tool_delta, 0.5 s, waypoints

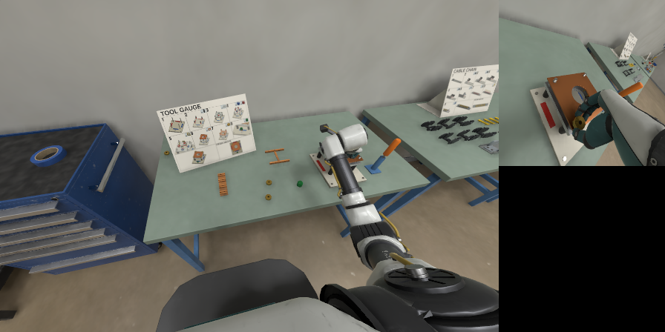R 395 538 511, -1 100 1, 71 0 70, 19, tips 15 29 124, 24 63 126, 6 63 125, -10 41 56, -22 41 52. Base. Head -12 48. Camera 1502, 0 75 66, 100 0 0

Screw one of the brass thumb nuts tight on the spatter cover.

R501500500499498606485t504521493i498488496m500491496r499502499l500500500 B500500500
